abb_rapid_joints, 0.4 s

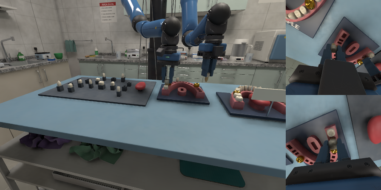R joints -37 42 48 0 -89 -133, 548 140 978, 0 0 -100, -17 -98 0, 23. L joints 12 20 91 0 -111 12, 540 310 1017, 0 0 -100, 40 -92 0, 18. Torso joints 822. Base. Camera 1162 164 1151, -90 -21 -38, -23 97 0
T_ROB_R: MoveAbsJ [-37.3,41.9,47.6,-0.1,-89.3,-132.7], vmax, fine, tool0;
T_ROB_R: g_MoveTo 22.8;
T_ROB_L: MoveAbsJ [11.7,20.2,91.2,0.2,-111.4,12.0], vmax, fine, tool0;
T_ROB_L: g_MoveTo 17.5;
Set_torso [822.1];
Set_base [0.0,0.0,0.0];

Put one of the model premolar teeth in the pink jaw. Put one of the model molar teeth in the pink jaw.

T_ROB_R: MoveAbsJ [-37.3,42.2,46.2,0.0,-88.2,-132.7], vmax, fine, tool0;
T_ROB_R: g_MoveTo 0.0;
T_ROB_L: MoveAbsJ [11.7,20.3,91.1,0.2,-111.4,12.0], vmax, fine, tool0;
T_ROB_L: g_MoveTo 0.0;
Set_base [-0.1,-0.1,0.0];
